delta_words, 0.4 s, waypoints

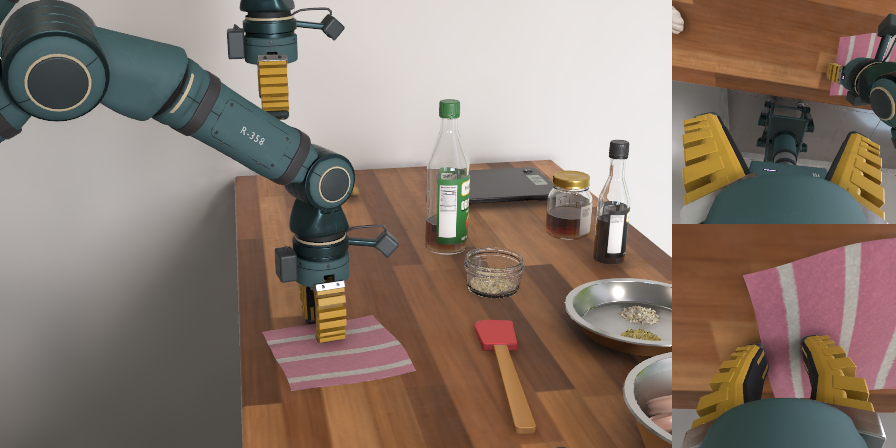R -27 515 1016, 0 100 0, 30 0 -95, 36. L -89 267 1163, 0 100 0, 12 0 -99, 87. Camera 529, -1 35 94, 100 2 0

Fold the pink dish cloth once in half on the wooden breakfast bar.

R right 2 down 3 near 6 tipaway 0 close 10 L right 0 open 1
